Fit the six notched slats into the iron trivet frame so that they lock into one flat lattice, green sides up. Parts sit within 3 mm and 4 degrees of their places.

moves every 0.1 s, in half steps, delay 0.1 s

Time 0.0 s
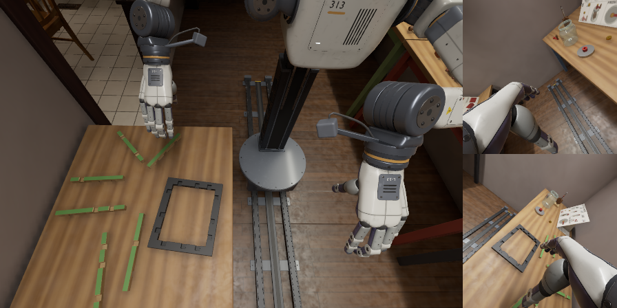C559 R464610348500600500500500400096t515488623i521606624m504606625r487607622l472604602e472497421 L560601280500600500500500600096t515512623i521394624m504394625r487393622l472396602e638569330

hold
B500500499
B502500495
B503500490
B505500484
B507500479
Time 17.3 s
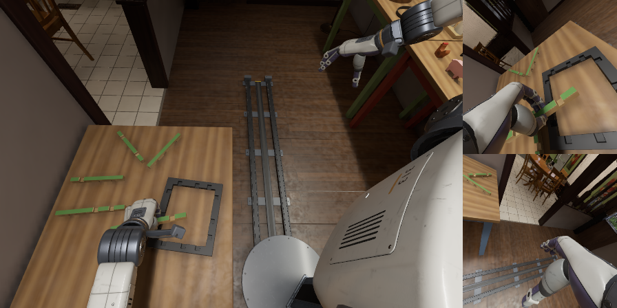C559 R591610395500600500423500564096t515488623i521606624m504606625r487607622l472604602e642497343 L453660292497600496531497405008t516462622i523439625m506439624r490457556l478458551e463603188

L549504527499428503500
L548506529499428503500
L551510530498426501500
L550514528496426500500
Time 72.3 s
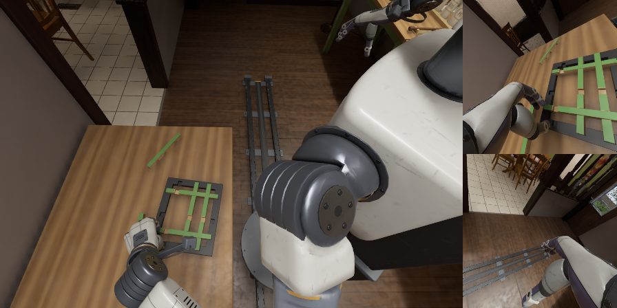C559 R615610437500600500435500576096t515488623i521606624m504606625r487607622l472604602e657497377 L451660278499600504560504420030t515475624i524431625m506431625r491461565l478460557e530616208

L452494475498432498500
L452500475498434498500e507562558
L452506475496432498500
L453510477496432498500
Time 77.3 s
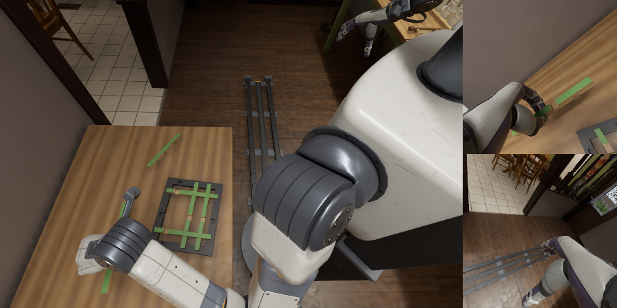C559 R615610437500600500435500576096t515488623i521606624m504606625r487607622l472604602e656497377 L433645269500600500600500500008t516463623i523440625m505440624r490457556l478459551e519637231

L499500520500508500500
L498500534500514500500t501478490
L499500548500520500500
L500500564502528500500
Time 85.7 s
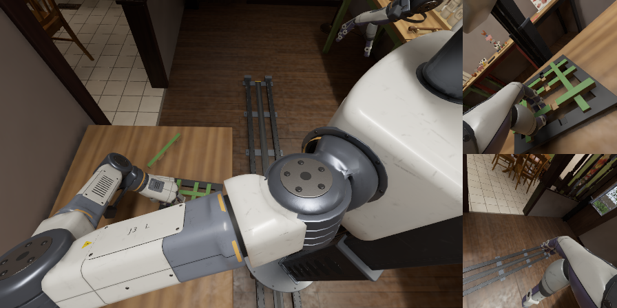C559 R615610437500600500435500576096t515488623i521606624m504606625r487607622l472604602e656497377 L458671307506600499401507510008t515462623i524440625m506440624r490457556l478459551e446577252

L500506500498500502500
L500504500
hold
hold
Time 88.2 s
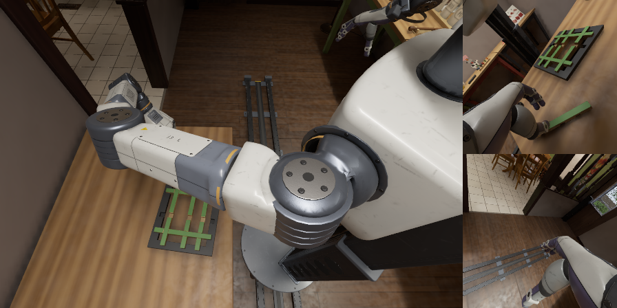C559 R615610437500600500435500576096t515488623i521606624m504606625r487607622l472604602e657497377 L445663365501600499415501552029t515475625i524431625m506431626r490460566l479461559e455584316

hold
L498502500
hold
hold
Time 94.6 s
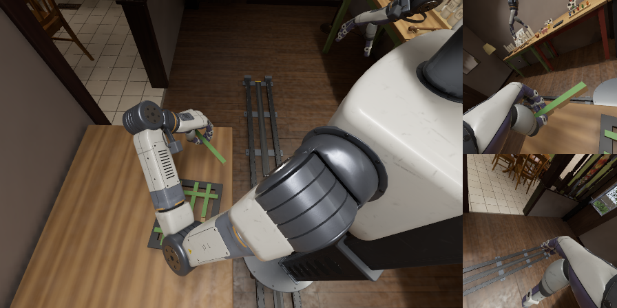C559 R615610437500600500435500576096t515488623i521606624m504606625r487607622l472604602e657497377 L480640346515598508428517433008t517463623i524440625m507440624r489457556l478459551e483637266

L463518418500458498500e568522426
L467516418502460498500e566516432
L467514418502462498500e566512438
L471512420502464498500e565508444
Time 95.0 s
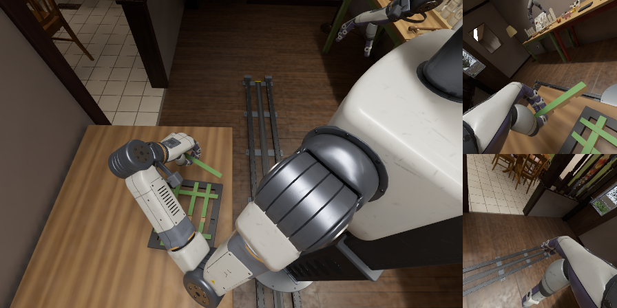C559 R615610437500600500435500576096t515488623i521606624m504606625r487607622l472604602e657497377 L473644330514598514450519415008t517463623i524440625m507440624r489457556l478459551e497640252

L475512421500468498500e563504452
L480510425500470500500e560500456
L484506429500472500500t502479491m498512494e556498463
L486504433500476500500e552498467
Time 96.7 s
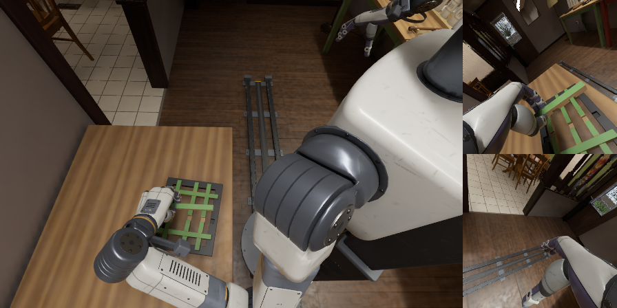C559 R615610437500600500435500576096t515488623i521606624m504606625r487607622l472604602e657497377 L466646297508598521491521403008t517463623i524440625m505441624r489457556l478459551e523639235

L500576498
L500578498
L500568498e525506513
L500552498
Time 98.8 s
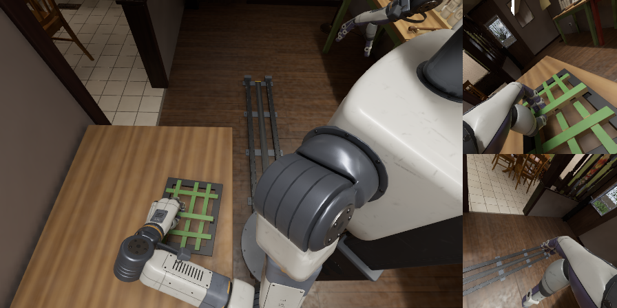C559 R615610437500600500435500576096t515488623i521606624m504606625r487607622l472604602e657497377 L465668298508597521485522404008t516463623i524440625m505441624r489457556l478459551e529640238

L500512500500500504500
L502506498
L502502496498500502500
L500500496494500502500
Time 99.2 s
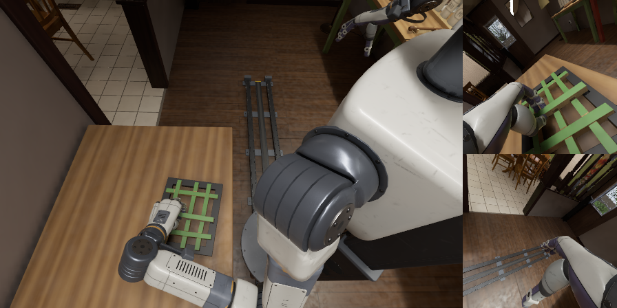C559 R615610437500600500435500576096t515488623i521606624m504606625r487607622l472604602e657497377 L465670298506598521484522404008t516463623i524440625m505440624r489457556l478459551e530640238

L500500496490500501500
L498500496486500501500
L500502500482500501500
L500502506480500503500
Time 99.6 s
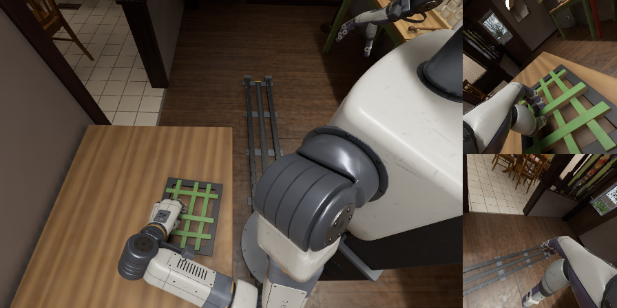C559 R615610437500600500435500576096t515488623i521606624m504606625r487607622l472604602e657497377 L465670296505599514484514402008t516463623i524440625m505440624r489457556l478459551e528640236

L501502510484500503500
L501502512
L498504506502500500500
L498506500508500502500
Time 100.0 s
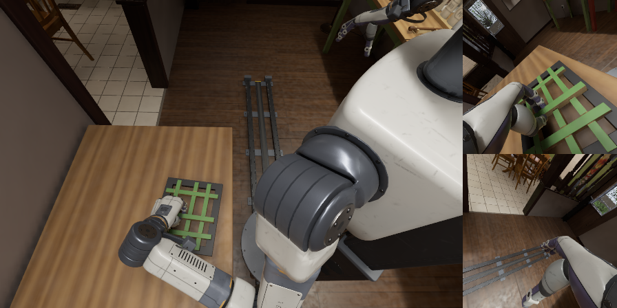C559 R615610437500600500435500576096t515488623i521606624m504606625r487607622l472604602e657497377 L465670297503600505484505401008t516463623i524440625m505441624r489457556l478459551e527640236

L498510498508500502500
L498512498506500500500
L498508500502500498500
hold
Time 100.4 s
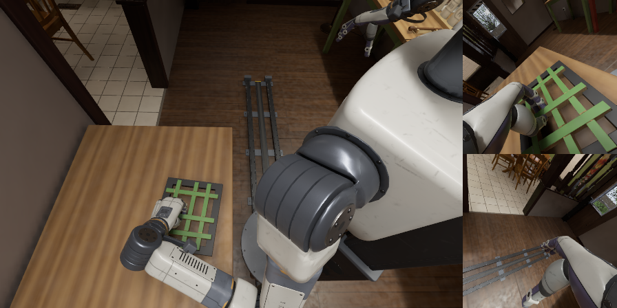C559 R615610437500600500435500576096t515488623i521606624m504606625r487607622l472604602e657497377 L466672297503600509484510402008t516464623i524441625m505441624r489457556l478459551e528640237

hold
hold
L498500500502500500500
L500498500506500500500
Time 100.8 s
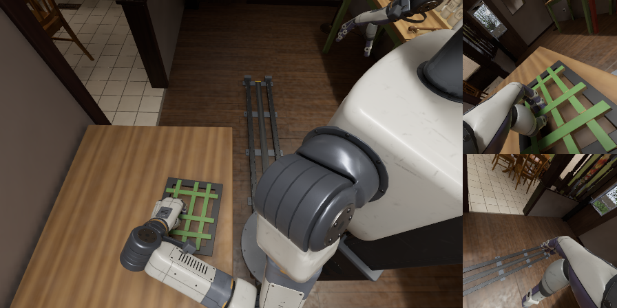C559 R615610437500600500435500576096t515488623i521606624m504606625r487607622l472604602e657497377 L465672297504600509484510402008t516464623i524441625m505441624r489457556l478459551e528640237

L502496500510500499500
L502496498510500497500
L502498496
L500500494500500500500
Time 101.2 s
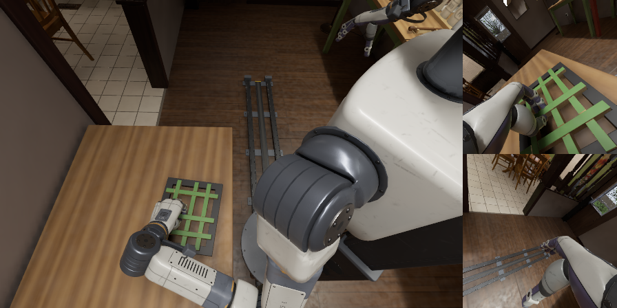C559 R615610437500600500435500576096t515488623i521606624m504606625r487607622l472604602e657497377 L466672297505599515484515402008t516464623i524440625m505441624r489457556l478459551e529640236

L498500494494500500500
L496500500488500501500i497513494e488502503
L496500506484500501500e482504505
L499500510486500501500e486504505
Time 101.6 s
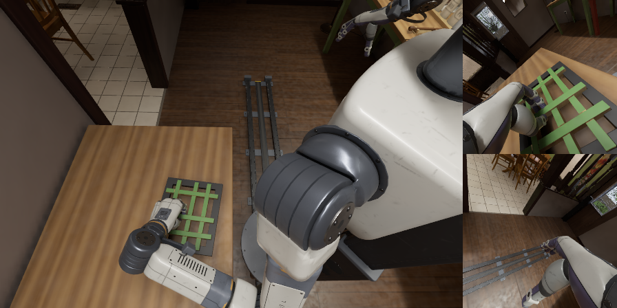C559 R615610437500600500435500576096t515488623i521606624m504606625r487607622l472604602e657497377 L465672297504600508484509402008t516463623i523440625m505441624r489457556l478459551e528640237

L499500510
L498502506502500500500
L498502502508500500500
L498504500508500498500
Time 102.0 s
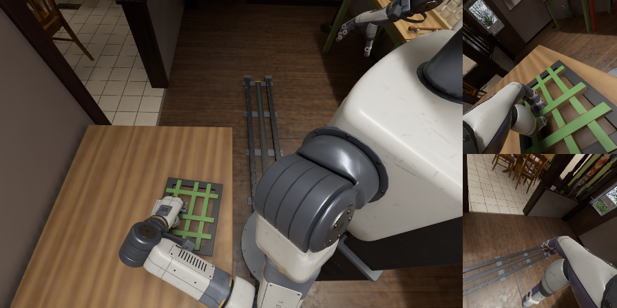C559 R615610437500600500435500576096t515488623i521606624m504606625r487607622l472604602e657497377 L466672297504600507484508402008t516464623i523441624m505441624r489457556l478459551e527640237

L500506500
hold
hold
hold
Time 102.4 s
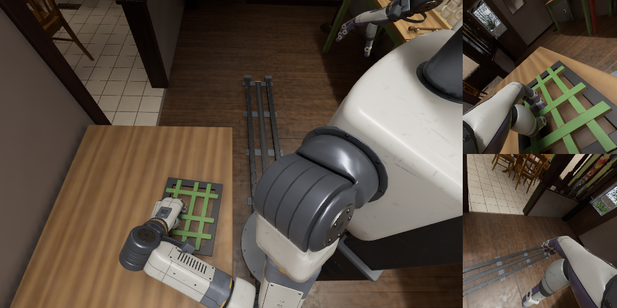C559 R615610437500600500435500576096t515488623i521606624m504606625r487607622l472604602e657497377 L466672297505599509484509402008t515464623i523441624m505441624r489457556l478459551e528640237

L500500502t500484494i499508497m500507497
L500498502t500495498i500502499m500502499
L500496502t500501500i500499500m500499500
L500494502
L500484500t500502500i500497500m500497500
L500470500t500500499i500499500m500499500
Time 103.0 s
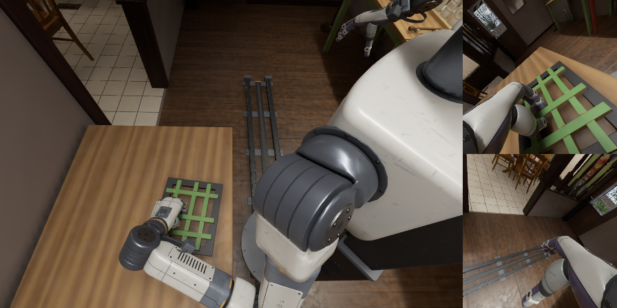C559 R615610437500600500435500576096t515488623i521606624m504606625r487607622l472604602e657497377 L466672298505599509484509402012t515467623i523439624m505440624r489457556l478459551e527640237

L506446500t500510500i500490500m500490500r500501502l500501502
L512424499t500518501i500484501m500484501r500502506l500501504e486496493
L524404501m501485501r501502506l500501503e480484473
L532396502t500510501r501502504l501501505e474474459
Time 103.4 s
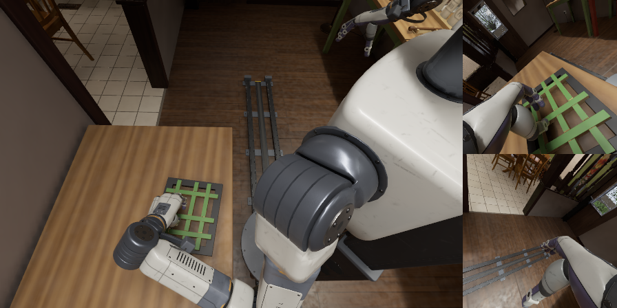C559 R615610437500600500435500576096t515488623i521606624m504606625r487607622l472604602e657497377 L467659297505599509484510402038t515479624i523426625m505427625r490459560l478460554e525639234

L540408502i501497500r500501503e477472455
L542426502m500498500l501501504e481468453
L540448502r500500502l500500502e494474462
L536464500r500500502e503484480
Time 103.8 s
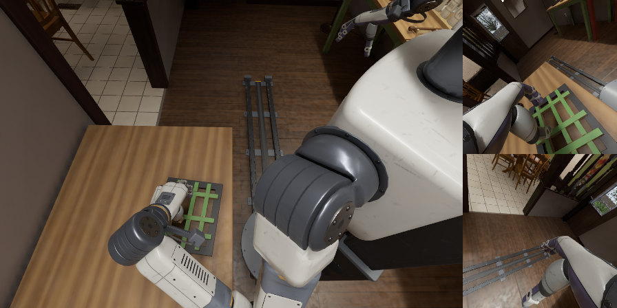C559 R615610437500600500435500576096t515488623i521606624m504606625r487607622l472604602e657497377 L475642298505600508484509402049t515485624i524421625m506421625r490460564l479461559e521633225

L522482501l500500501
Lr500499501
Lr500499501
hold
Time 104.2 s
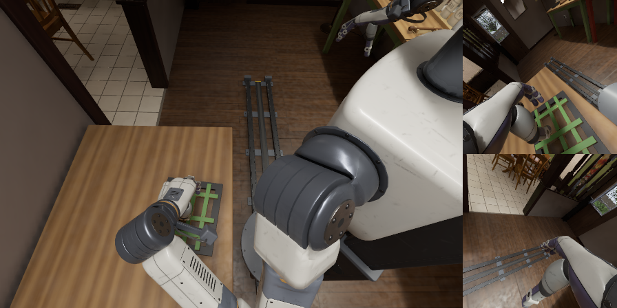C559 R615610437500600500435500576096t515488623i521606624m504606625r487607622l472604602e657497377 L479638298505599509484509402050t515485624i524421625m506420625r490460565l479461560e522632224

hold
hold
hold
hold
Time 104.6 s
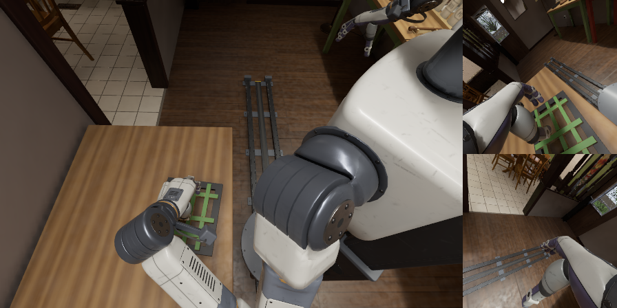C559 R615610437500600500435500576096t515488623i521606624m504606625r487607622l472604602e657497377 L479638298505599509484510402050t515485624i524421625m506420625r490460566l479461560e522632224

hold
hold
hold
hold
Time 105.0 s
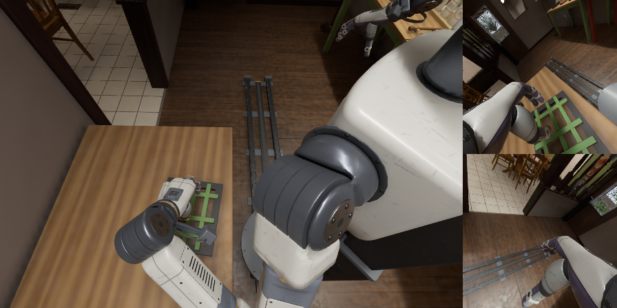C559 R615610437500600500435500576096t515488623i521606624m504606625r487607622l472604602e657497377 L479639298505599509484510402050t515485624i524421625m506420625r490460566l479461560e522632224

done
